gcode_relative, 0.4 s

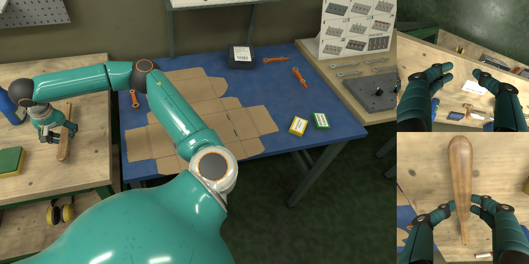R 528 47 942, 16 -6 -98, 33 95 0, 24, tips 0 -21 145, 12 21 146, -12 21 146. L 413 321 1024, 18 0 -98, 1 100 0, 36, tips 0 27 145, 12 -26 147, -12 -26 146. Base. Camera -131 -38 1608, 51 -36 -78, -54 -84 3

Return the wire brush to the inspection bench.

T1 G91 G1 X0.4 Y-0.1 Z-6.2 A0.0 B0.0 C0.0 S9.2
T2 G91 G1 X0.0 Y0.0 Z0.0 A0.0 B0.0 C0.0 S35.6
